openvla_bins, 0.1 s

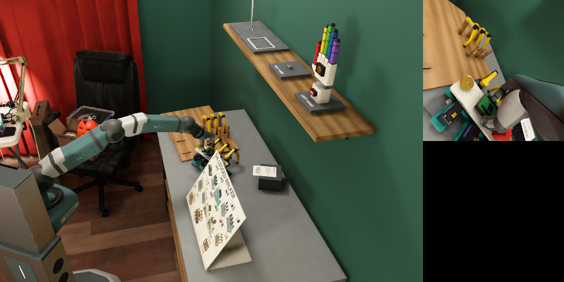R -12 48 1893, 14 87 47, 70 -42 57, 22, tips 15 21 124, 15 71 125, 6 45 62. Base. Camera 1258, 0 -81 -58

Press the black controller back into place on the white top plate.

128 128 128 128 128 128 19 128 128 128 128 128 128 128 128 128 128 128 128
